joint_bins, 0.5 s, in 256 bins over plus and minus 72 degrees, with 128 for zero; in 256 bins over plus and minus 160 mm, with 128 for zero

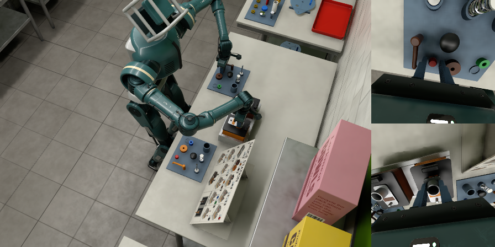R joints 83 21 -89 77 -96 87 56, 525 -81 158, 0 0 -100, 1 -100 0, 28. L joints 56 77 -94 125 -120 65 56, 292 315 28, 0 0 -100, 0 -100 0, 30. Torso joints 446. Base. Camera 664 -1018 1679, -22 46 -86, 91 41 -2

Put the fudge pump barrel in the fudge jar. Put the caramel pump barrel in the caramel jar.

126 127 127 127 127 126 127 0 128 128 128 128 128 128 128 70 128 128 128 128
